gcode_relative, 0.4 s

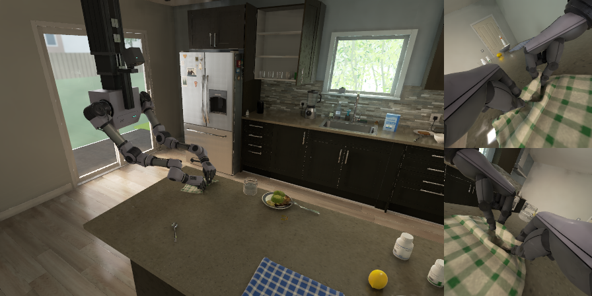R 668 -53 21, 29 33 -90, 86 33 40, 0, tips 16 41 125, 21 51 126, 5 46 125, -12 43 56, -28 40 51. L 672 20 31, 17 -28 -94, -79 53 -30, 0, tips 15 -39 125, 21 -52 126, 5 -48 126, -12 -42 56, -28 -39 51. Base. Camera 1280 -1278 852, -34 86 -37, 93 36 0

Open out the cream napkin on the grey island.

T2 G91 G1 X-2.0 Y2.0 Z20.0 A-3.7 B-4.5 C1.9 S0.4
